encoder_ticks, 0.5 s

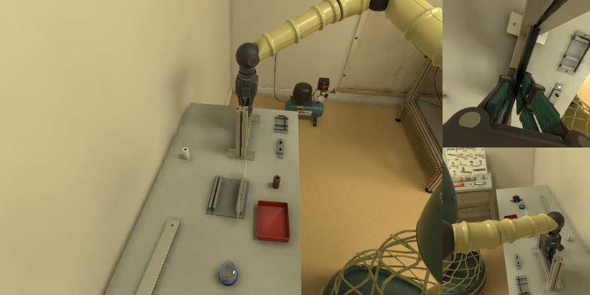R joints 117 49 50 97 105 70 -61, 779 -341 132, 1 -1 -100, -98 -18 -1, 12. Torso joints 630. Base. Camera 530 510 799, 28 -65 -71, -93 -36 -3
3377,2609,2619,3154,3242,2841,1351,12,630,0,0,2048

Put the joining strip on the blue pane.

3376,2609,2618,3155,3242,2839,1352,30,630,0,0,2048
